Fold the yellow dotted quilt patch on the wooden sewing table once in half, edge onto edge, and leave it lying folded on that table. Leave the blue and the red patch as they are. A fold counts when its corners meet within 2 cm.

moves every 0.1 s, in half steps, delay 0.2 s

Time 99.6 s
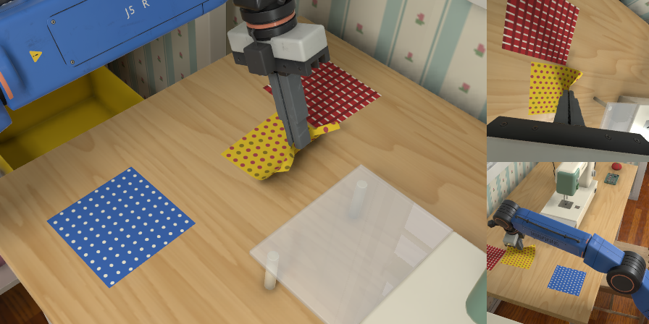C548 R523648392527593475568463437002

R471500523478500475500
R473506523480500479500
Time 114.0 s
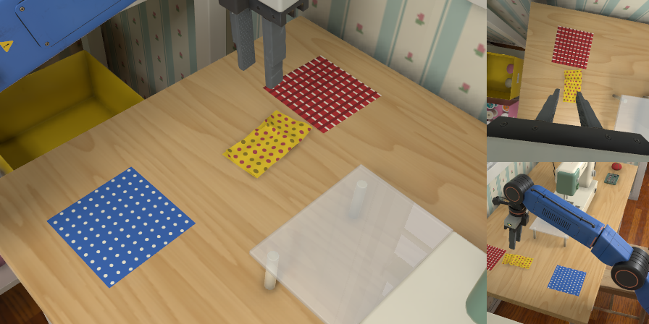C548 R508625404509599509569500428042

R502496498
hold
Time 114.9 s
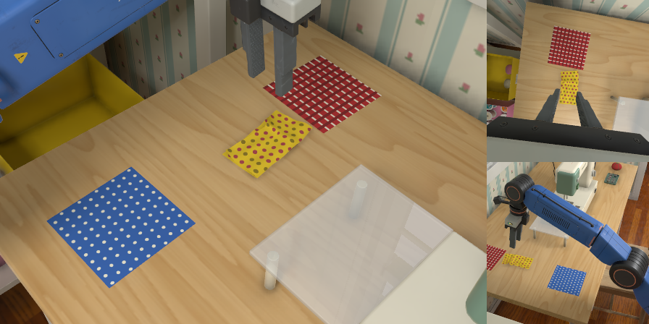C548 R514630401508599510569502428036

R540566487503498508500
R523574502502498510500
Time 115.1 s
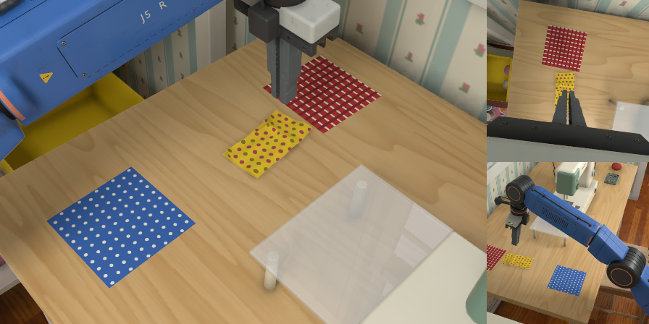C548 R519635399507599512569504428000

R497562517500500510500
R481542521499500506500
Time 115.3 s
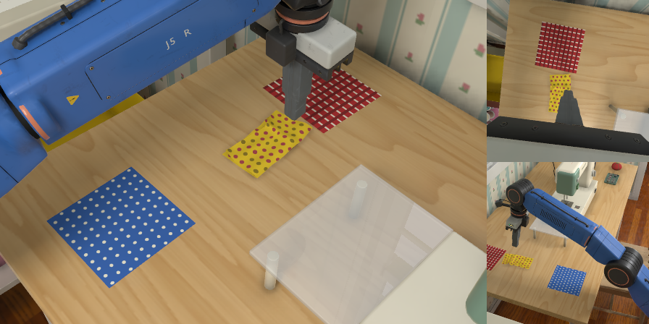C548 R522644400503599512570507429000

R488536512
R494530503
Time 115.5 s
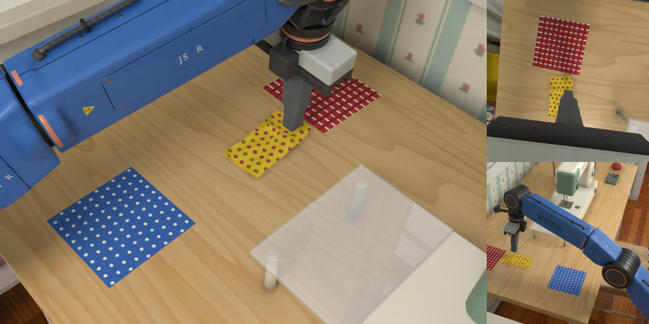C548 R520649402500599512570509429000

R498524498
R499514496
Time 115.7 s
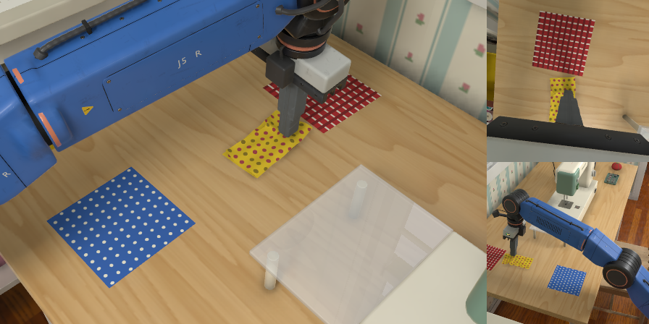C548 R520653403500599512569509429000

hold
R502500498
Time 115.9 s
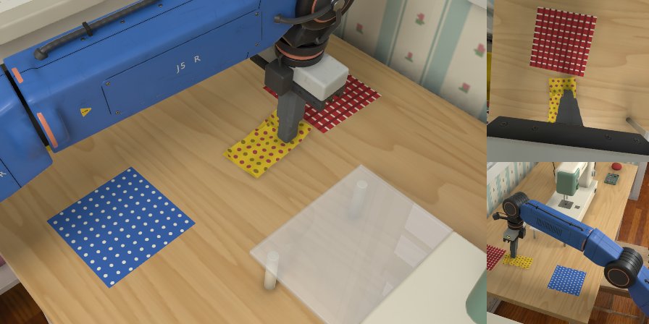C548 R519655403500599512570509429000

hold
hold
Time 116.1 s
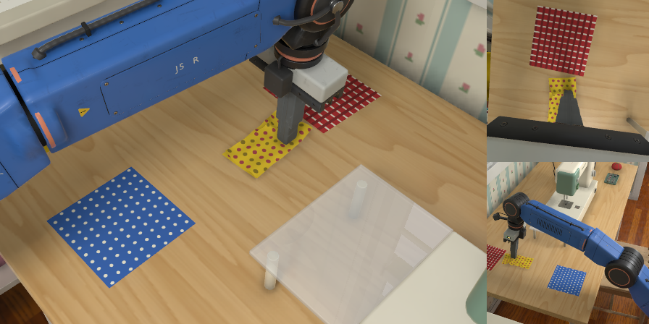C548 R519655403500599512570509429000

hold
R493500505500500500540
R486500513500500500540
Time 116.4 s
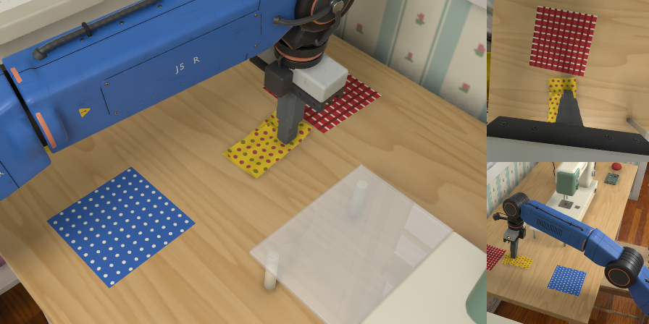C548 R519655403500599512570509429000

R483498517500500500540
R483498517500500500540
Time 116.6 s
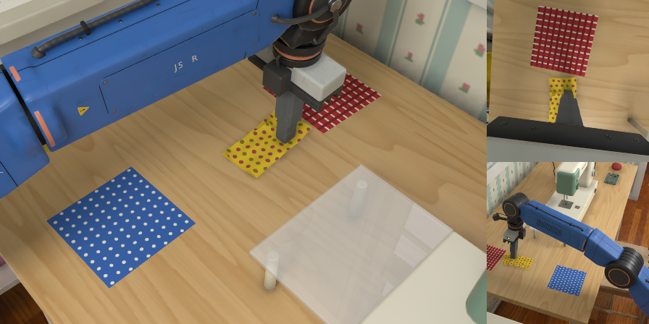C548 R518655405500599512570508429000

R490500510497500496529
R496500503495500493500
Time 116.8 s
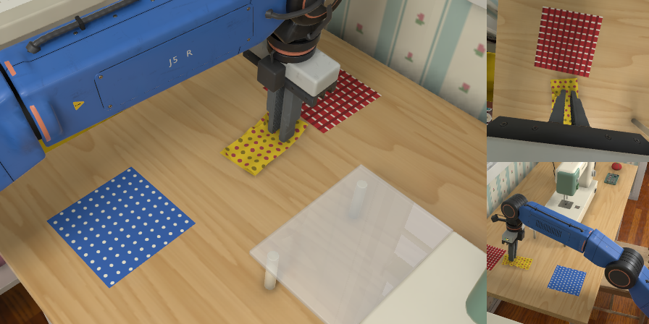C548 R516655406500599511570508429040

R498500500493500493500
R498498498493500493500
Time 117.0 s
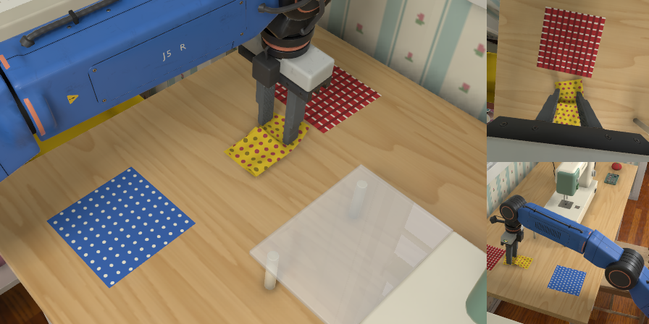C548 R516655407503600509570504428042

R500498498
hold
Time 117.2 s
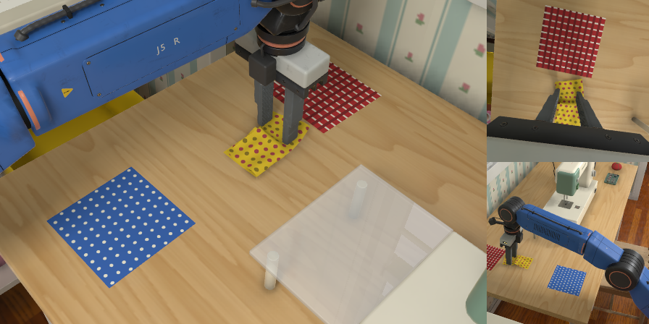C548 R516655407506600506570500428042

hold
hold
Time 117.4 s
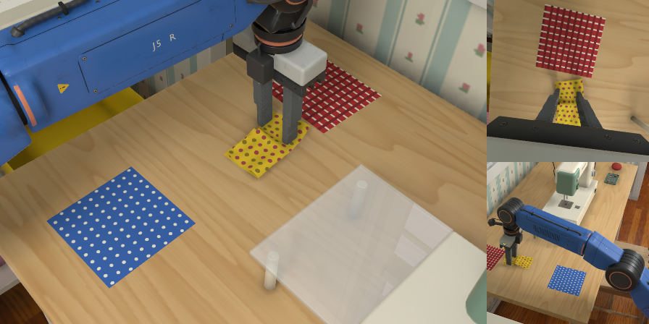C548 R516655407506600505570500428042

hold
R500478498502500498500
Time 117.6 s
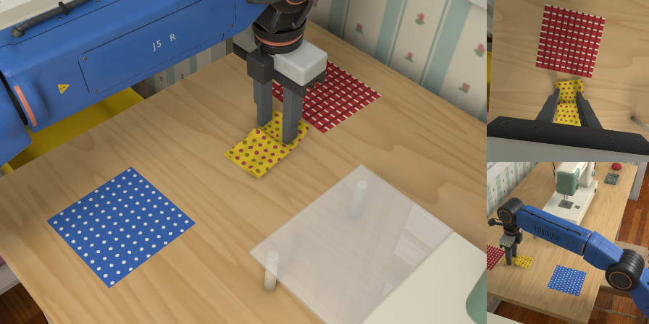C548 R516655407506600505570500428042

R498458498
R493430497504500497500
R491416493
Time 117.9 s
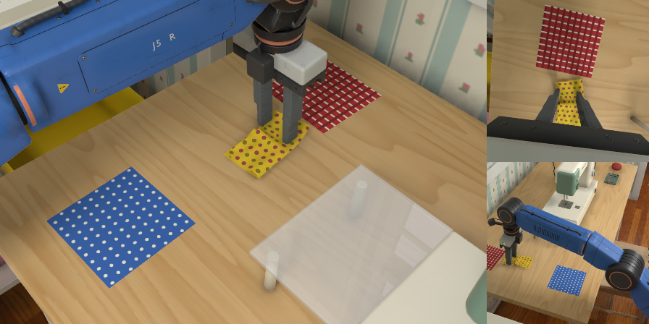C548 R516653407507600506570500428042

R482406489504500497500
R475412486
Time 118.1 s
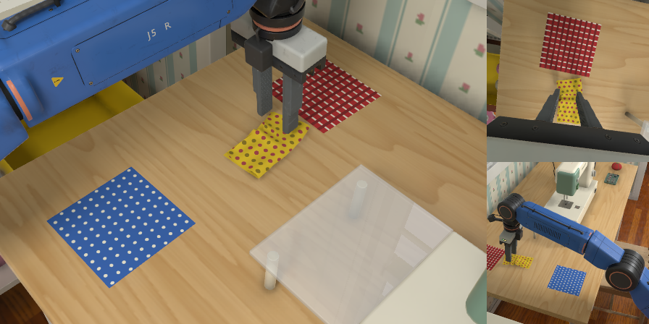C548 R515642406508599507570500428042

R471420483502500498500
R473442484502500498500
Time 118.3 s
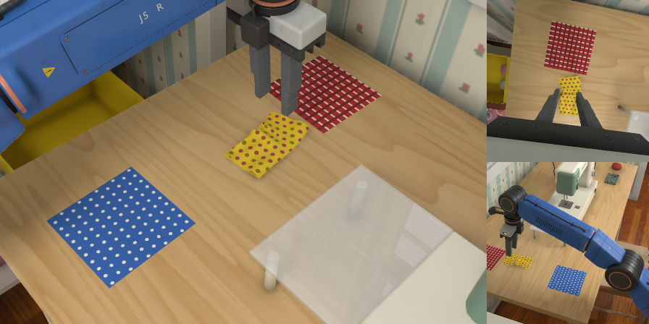C548 R513635406509599508570500428042

R482462489
hold
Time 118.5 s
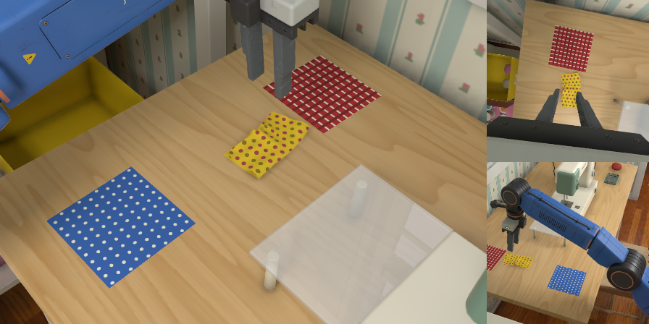C548 R510628404509599509570500428042

hold
hold
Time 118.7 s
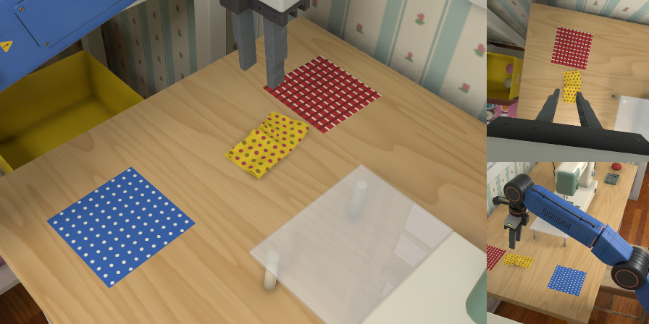C548 R509625403510599509570500428042

hold
hold
